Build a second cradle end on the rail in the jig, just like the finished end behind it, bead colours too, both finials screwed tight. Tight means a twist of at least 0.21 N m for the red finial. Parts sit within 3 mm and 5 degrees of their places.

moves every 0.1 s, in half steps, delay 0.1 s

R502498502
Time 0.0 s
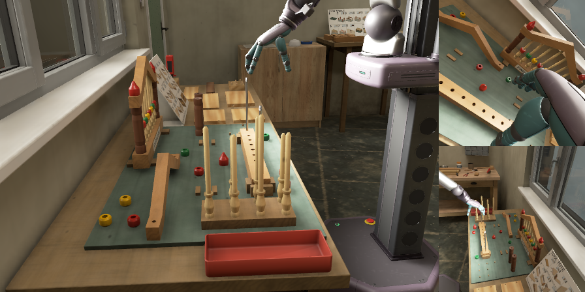C521 R537550547500600500400500491096t515488623i521606624m504606625r487607622l472604602e621435579

R502500500
R504504496498498500500
R510510485496494498500
R519518474495488493500
R524524460491484491500
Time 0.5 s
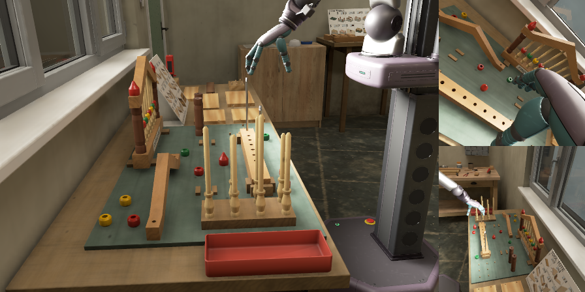C521 R537550547500600499400500490096t515488623i521606624m504606625r487607622l472604602e620435578

R531532449489478491500
R539536436485476490500
R546538426481472490500
R550536419477470490500
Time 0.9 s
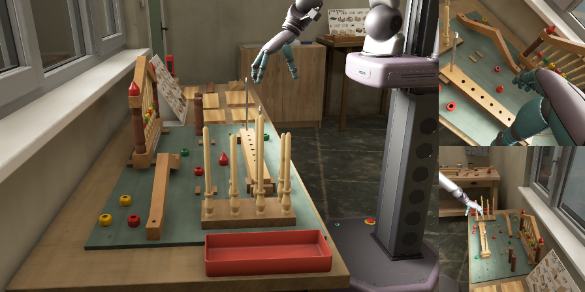C521 R541555539505600495402504480096t515488623i521606624m504606625r487607622l472604602e616436578

R551532413473470493500
R551524409468472497500e443518508
R550516406466474501500e438522516
R543504410465480505500e431526529
